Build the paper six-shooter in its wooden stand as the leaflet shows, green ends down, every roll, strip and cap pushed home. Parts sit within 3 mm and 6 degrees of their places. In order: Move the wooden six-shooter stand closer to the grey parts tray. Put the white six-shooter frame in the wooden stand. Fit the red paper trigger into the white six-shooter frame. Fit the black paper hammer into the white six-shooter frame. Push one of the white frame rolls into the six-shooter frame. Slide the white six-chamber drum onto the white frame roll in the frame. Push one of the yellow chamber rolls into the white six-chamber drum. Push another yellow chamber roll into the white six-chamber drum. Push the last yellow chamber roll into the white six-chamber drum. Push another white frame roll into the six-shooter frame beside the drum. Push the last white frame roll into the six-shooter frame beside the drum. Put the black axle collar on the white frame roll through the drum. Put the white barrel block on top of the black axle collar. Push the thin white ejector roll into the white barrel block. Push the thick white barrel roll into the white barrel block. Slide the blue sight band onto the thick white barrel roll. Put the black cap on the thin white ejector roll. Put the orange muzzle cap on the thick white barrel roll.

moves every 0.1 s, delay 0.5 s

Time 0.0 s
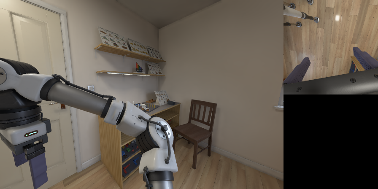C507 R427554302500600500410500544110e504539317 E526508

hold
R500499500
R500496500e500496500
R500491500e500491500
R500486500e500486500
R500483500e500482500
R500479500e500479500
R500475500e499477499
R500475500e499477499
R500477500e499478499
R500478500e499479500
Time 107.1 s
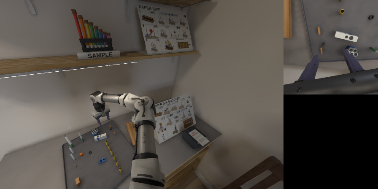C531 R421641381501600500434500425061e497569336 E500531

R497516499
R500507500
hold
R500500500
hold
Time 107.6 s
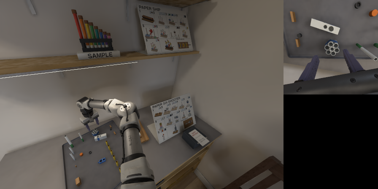C531 R401651377501600500439500421061e479577336 E500531

R500504500500499500492
R501512501
R501518501
R501521500500500501500e500507500
R501521499
R500518500
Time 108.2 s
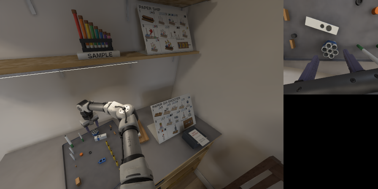C531 R400655377500600500439500421061e479580336 E500531

R499514500
hold
hold
R500499501500500500488
hold
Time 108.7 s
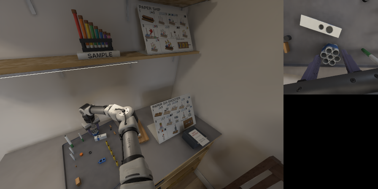C531 R401664377500600500439500420053e478584336 E500531

hold
hold
hold
hold
R500500500500500500496
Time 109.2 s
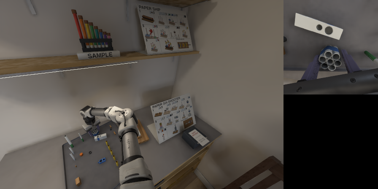C531 R400668378500600500440500420053e477586336 E500531

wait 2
R501489499
R503477500
R512468502500502500500
R522465503499504500500e525477503
R534468505499507500500e533475503
R542475506500508499500
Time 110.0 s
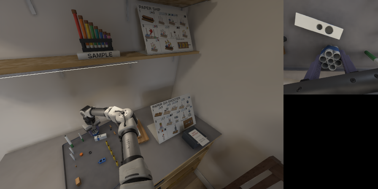C531 R400668377500600500440500420045e477586336 E500531

R545479508500509499500
R545479508499509500500e540484497
R545479509499509500500e538484495
R545479510500508500500e535485494
R545479510500508500500e535486492
